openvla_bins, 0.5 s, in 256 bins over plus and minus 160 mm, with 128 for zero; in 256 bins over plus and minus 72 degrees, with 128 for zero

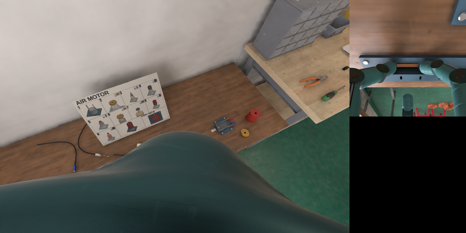R -496 472 673, 14 67 73, 99 -1 -17, 53, tips 0 -29 153, 26 15 153, -39 23 153. Base. Camera 840, 0 -44 -90

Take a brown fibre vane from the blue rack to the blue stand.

128 130 131 128 128 128 94 128 126 128 128 128 127 128 128 128 128 128 128
